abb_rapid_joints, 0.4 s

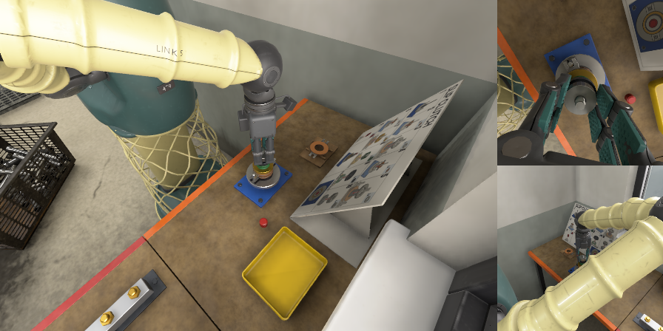R joints 128 23 57 117 -63 -62 -154, 600 22 141, 0 1 -100, 78 -62 0, 36. Torso joints 607. Base. Camera 874 -261 588, -47 40 -79, 71 70 -7
MoveAbsJ [128.0,22.5,56.6,116.7,-63.0,-61.8,-154.5], vmax, fine, tool0;
g_MoveTo 36.5;
Set_torso [607.2];
Set_base [0.0,0.0,0.0];

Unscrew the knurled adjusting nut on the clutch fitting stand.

g_MoveTo 56.7;
